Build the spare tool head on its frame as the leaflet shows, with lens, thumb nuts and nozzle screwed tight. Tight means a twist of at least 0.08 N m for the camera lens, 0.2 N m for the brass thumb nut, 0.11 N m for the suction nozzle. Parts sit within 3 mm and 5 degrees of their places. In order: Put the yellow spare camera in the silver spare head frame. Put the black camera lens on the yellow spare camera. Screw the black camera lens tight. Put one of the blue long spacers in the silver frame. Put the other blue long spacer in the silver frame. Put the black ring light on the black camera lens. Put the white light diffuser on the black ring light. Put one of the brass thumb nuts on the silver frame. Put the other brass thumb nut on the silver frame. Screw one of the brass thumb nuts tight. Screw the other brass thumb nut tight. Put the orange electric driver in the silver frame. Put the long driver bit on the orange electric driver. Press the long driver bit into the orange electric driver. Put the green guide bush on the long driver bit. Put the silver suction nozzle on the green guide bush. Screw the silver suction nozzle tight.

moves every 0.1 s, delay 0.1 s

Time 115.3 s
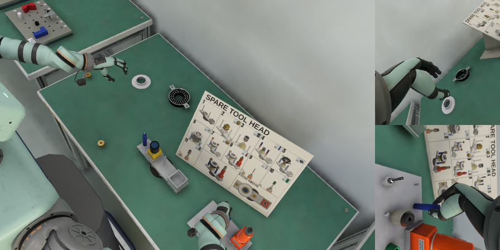C556 R558752321544589490523500597004t513526604i514550605m505537560e525673241 L456717443543589510421543457043t512489605i520433605m505433605e345677428

R500489500
R499484500m500500497
R497481501500499499500
R494479504500497499500
R489479509500494500500m500500498
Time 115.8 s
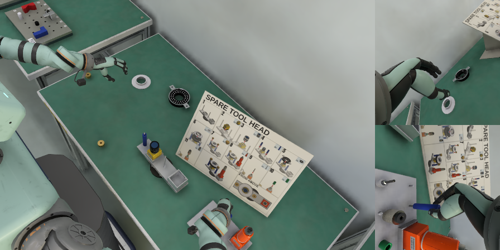C556 R557745322545589490522500598004t513526604i513550605m506537556e525669240 L456717443543589510421543457043t512489605i520433605m505433605e345677428

R484479514500491500500e504486504
R478481519500488500500
R472482524500485500500m500501498
R469483527500483500500
R468484528500483501500
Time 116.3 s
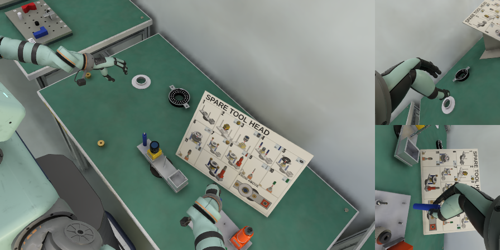C556 R546735332546589500500500600005t513526604i513550605m506537554e527663242 L456717443543589510421543457043t512489605i520433605m505433605e345677428

R468483528500482501500
R468483528500482500500
R467483529500482500500
R468483528500482501500
R468483528500482501500
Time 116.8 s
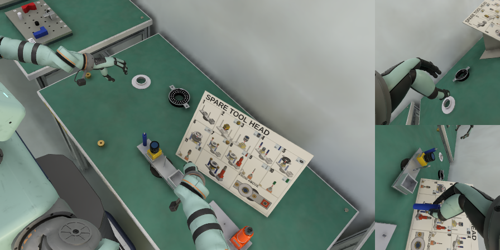C556 R528726348543589515467501594005t513526604i513550605m506538553e531661251 L456717443543589510421543457043t512489605i520433605m505433605e345677428

R468484528500482500500e508491529
R469484528501483500500e507489531
R471485526501484500500e505490530
R473487523500485500500
R476490520500487501500
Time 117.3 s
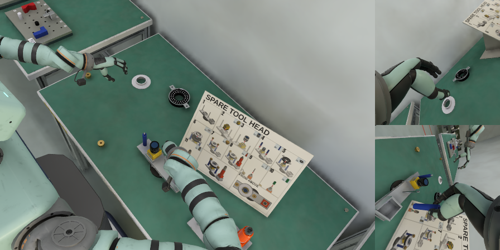C556 R511719363537589528438501579005t513526604i513550605m506538553e534656267 L456717443543589510421543457043t512489605i520433605m505433605e345677428

R481495516500490501500
R486501512500492500500
R491505507501495500500
R495506502
R498504499500499500500
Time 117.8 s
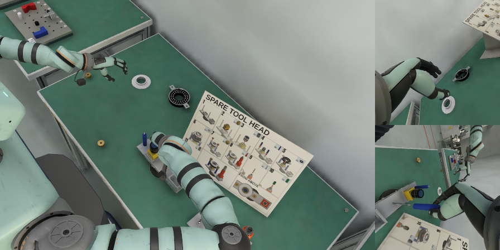C556 R503719371531589533427500569005t513526604i513550605m506538553e535655278 L456717443544589510421543457043t512489605i520433605m505433605e345677428

hold
hold
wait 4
R500499498
hold
hold
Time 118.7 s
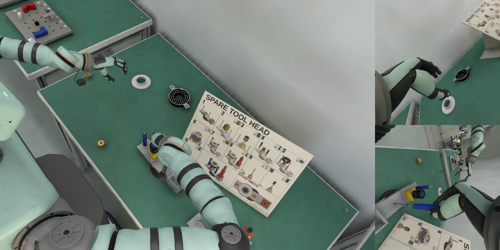C556 R503720371531589533427500568005t513526604i513550605m506538553e535656278 L456717443544589510421543457043t512489605i520433605m505433605e345677428

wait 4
R499500499
R499502499
R499504499
R499504500
R499504500
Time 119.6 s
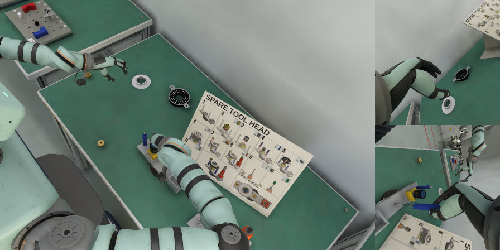C556 R503721371531589533427500568005t513526604i513550605m506538553e535658278 L456717443544589510421543457043t512489605i520433605m505433605e345677428

R499504499
R499504499
R500504499
R500504498
R500503498
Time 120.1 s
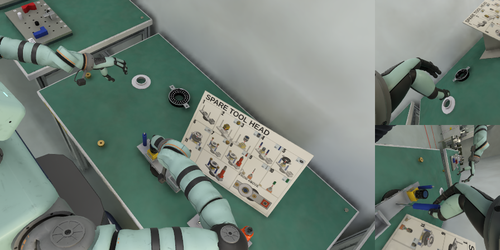C556 R503725371531589533427500568005t513526604i513550605m506538553e535660279 L456717443544589510421543457043t512489605i520433605m505433605e345677428

hold
hold
R499503499
R499510499
R500520499
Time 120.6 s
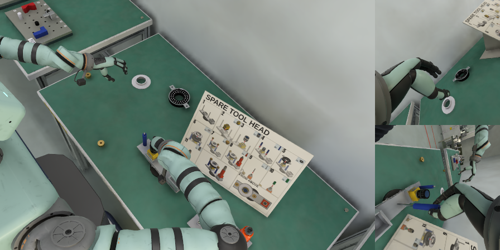C556 R503726371531589533427500568005t513526604i513550605m506538553e534661279 L456717443544589510421543457043t512489605i520433605m505433605e345677428

R500529499
R500533498
R499531498
R499523499
R499514499
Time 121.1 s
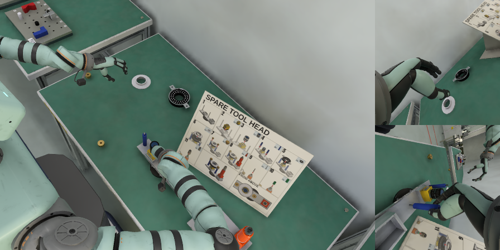C556 R503742371531589533427500568005t513527604i513550605m506538553e533673280 L456717443543589510421543457043t512489605i520433605m505433605e345677428

hold
R499500499
hold
hold
Rt501509497i502491497
R500498499t500503499i500497499
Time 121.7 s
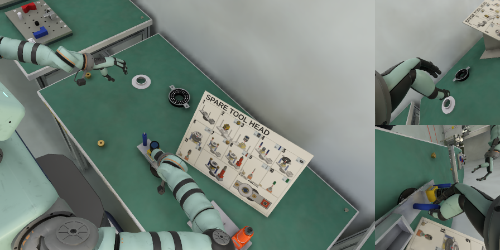C556 R503746371531589533427500568005t513526604i513550605m506538553e532676280 L456717443544589510421543457043t512489605i520433605m505433605e345677428

R500497499t500499500i500501500
Rt500499500
R499495498t500498500i500502500
R497492497t500498500i500502500
R495487495t500495500i500507500m500500501
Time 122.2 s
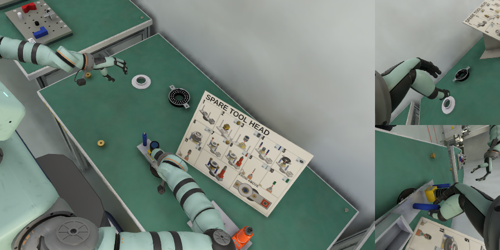C556 R503745371531589533427500568008t513524604i513552605m506538553e532675280 L456717443544589510421543457043t512489605i520433605m505433605e345677428

R494482493m500501503
R494480492t500497500m500499506
R493481492m500500505
R495486494m500500505
R497491496m500499504
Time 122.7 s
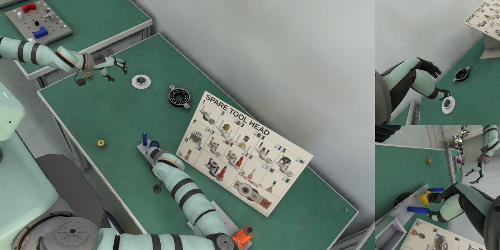C556 R499736367531589533427500568015t513520604i513558605m506537558e533671277 L456717443544589510421543457043t512489605i520433605m505433605e345677428

hold
R499498499
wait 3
Lt500502500i499496501m500504499
Lt500509501i497489501m499518490
Lt500517500i495483500m499528473
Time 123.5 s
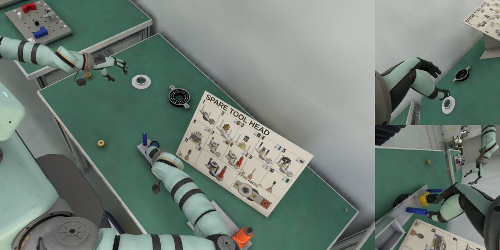C556 R499735367531589533427500568015t513520604i513559605m506536562e533670276 L456717443544589510421543457043t512489605i520432606m505434605e345677428

Lt501519498i495482497m500526465
Lt500514497i495488497m501514470
Lm501504481
Lt500504499
Lm500500496
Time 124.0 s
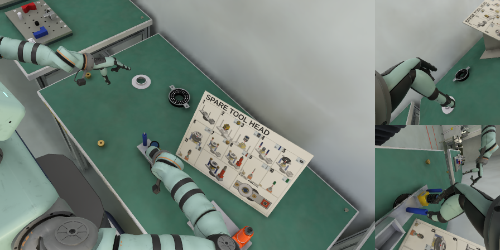C556 R499735367531589533427500568015t513520604i513559605m506536562e533670276 L456717443544589510421543457058t512509603i513413605m505464567e345677428

hold
hold
hold
Re499505499
Re497516493
Re493527489
